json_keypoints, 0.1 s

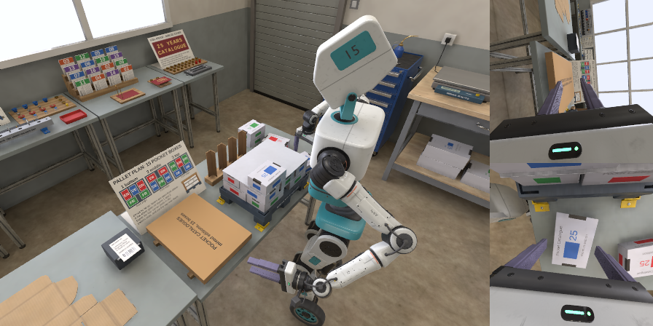R 277 -317 97, 0 0 -100, 92 -39 0, 123. L 200 490 155, 98 6 -18, 18 1 98, 46. Base. Camera -49 999 1122, 37 -68 -64, -88 -48 0
{"right": {"points": [277.3, -317.3, 216.6, 211.1, -289.3, 96.9, 342.6, -344.7, 96.3]}, "left": {"points": [81.6, 483.5, 176.3, 205.3, 490.7, 187.6, 193.8, 490.2, 123.0]}, "base": [0.0, 0.0, 0.000]}

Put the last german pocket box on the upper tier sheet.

{"right": {"points": [277.1, -317.2, 213.2, 211.4, -289.3, 93.2, 342.9, -344.8, 93.2]}, "left": {"points": [81.6, 483.6, 176.3, 205.3, 490.9, 187.5, 193.8, 490.3, 123.0]}}
